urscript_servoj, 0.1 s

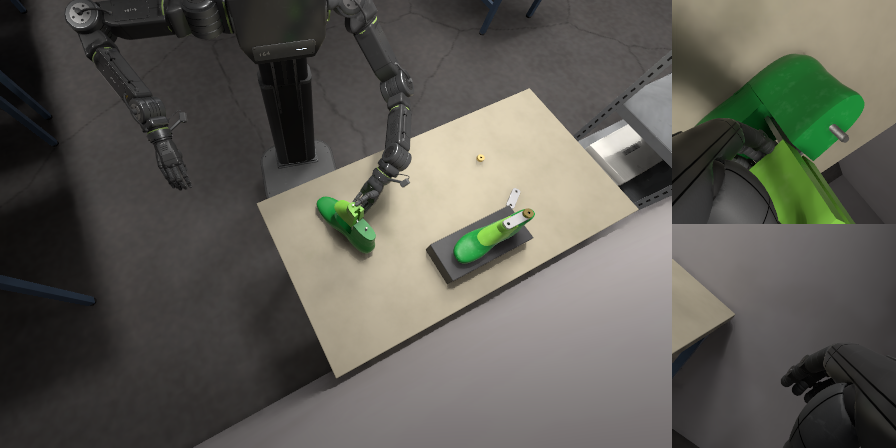R joints 93 102 -111 129 43 -24 42, 442 -364 231, 33 7 -94, 92 19 34, 73, tips 12 -4 105, 17 81 106, 3 82 105, -11 82 102, -23 82 89. L joints 33 32 -31 82 77 -54 131, 627 126 166, 51 -86 3, -7 0 100, 66, tips 12 -1 104, 18 -80 105, 4 -80 106, -10 -79 103, -23 -80 90. Torso joints 843. Base. Camera 1012 -57 1099, -35 11 -93, 22 98 3
servoj([1.6248, 1.7808, -1.9429, 2.2477, 0.7445, -0.4225, 0.7300]) # right
rq_move(25) # right
set_thumb([0.012, -0.004, 0.105]) # right
set_index([0.017, 0.081, 0.106]) # right
set_middle([0.003, 0.082, 0.105]) # right
set_ring([-0.011, 0.082, 0.102]) # right
set_little([-0.023, 0.082, 0.089]) # right
servoj([0.5768, 0.5506, -0.5428, 1.4234, 1.3518, -0.9436, 2.2828]) # left
rq_move(47) # left
set_thumb([0.012, -0.001, 0.104]) # left
set_index([0.018, -0.080, 0.105]) # left
set_middle([0.004, -0.080, 0.106]) # left
set_ring([-0.010, -0.079, 0.103]) # left
set_little([-0.023, -0.080, 0.090]) # left
set_torso([0.843])
set_base([0.000, 0.000, 0.0000])

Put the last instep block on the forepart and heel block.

servoj([1.6246, 1.7819, -1.9428, 2.2483, 0.7445, -0.4220, 0.7295]) # right
set_middle([0.003, 0.082, 0.106]) # right
set_ring([-0.011, 0.081, 0.102]) # right
servoj([0.5739, 0.5480, -0.5426, 1.4170, 1.3546, -0.9406, 2.2745]) # left
rq_move(94) # left
set_thumb([0.012, -0.027, 0.102]) # left
set_index([0.018, -0.067, 0.106]) # left
set_middle([0.003, -0.075, 0.105]) # left
set_ring([-0.010, -0.076, 0.103]) # left
set_little([-0.023, -0.079, 0.091]) # left
set_base([0.000, 0.000, 0.0002])
